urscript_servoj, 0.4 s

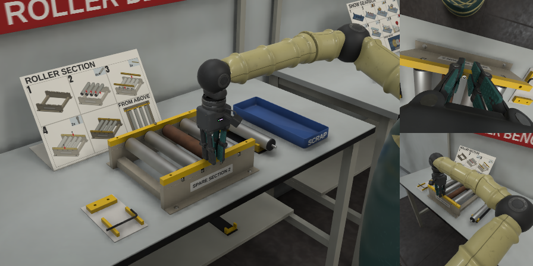R joints 107 -1 90 97 -73 -88 -92, 542 301 116, 0 0 -100, -16 99 0, 18. Torso joints 504. Camera -442 853 783, 78 -41 -47, -46 -89 -1
servoj([1.8707, -0.0109, 1.5698, 1.6904, -1.2741, -1.5310, -1.6020])
rq_move(215)
set_torso([0.504])

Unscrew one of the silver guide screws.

servoj([1.9471, -0.0330, 1.4946, 1.6632, -1.2022, -1.4557, -0.7780])
